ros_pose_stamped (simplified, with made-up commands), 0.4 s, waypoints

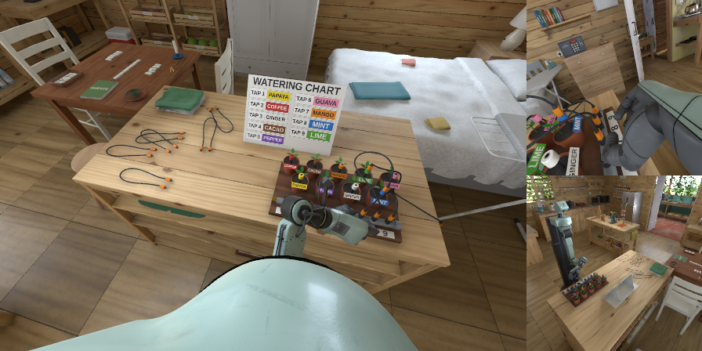R 484 -211 918, 66 -43 -61, -54 -84 1, 14, tips 22 33 129, 23 80 130, 8 52 89, -13 48 80. Base. Camera 103 18 1548, 59 15 -79, 25 -97 0
pose: {position: {x: 0.4837, y: -0.2106, z: 0.9175}, orientation: {x: 0.862, y: -0.251, z: 0.420, w: 0.129}}
gripper: {position: 0.0137}
thumb: {thumb_x: 0.0221, thumb_y: 0.0332, thumb_z: 0.1285}
index: {index_x: 0.0232, index_y: 0.0796, index_z: 0.1305}
middle: {middle_x: 0.0076, middle_y: 0.0525, middle_z: 0.0895}
ring: {ring_x: -0.0132, ring_y: 0.0481, ring_z: 0.0796}
base: {forward: 0.0000, left: 0.0000, turn_left: 0.000}

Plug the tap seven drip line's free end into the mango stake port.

pose: {position: {x: 0.4682, y: -0.2889, z: 0.9819}, orientation: {x: 0.937, y: -0.084, z: 0.328, w: 0.092}}
gripper: {position: 0.0152}
thumb: {thumb_x: 0.0221, thumb_y: 0.0324, thumb_z: 0.1288}
index: {index_x: 0.0233, index_y: 0.0801, index_z: 0.1301}
middle: {middle_x: 0.0074, middle_y: 0.0525, middle_z: 0.0898}
ring: {ring_x: -0.0132, ring_y: 0.0481, ring_z: 0.0797}
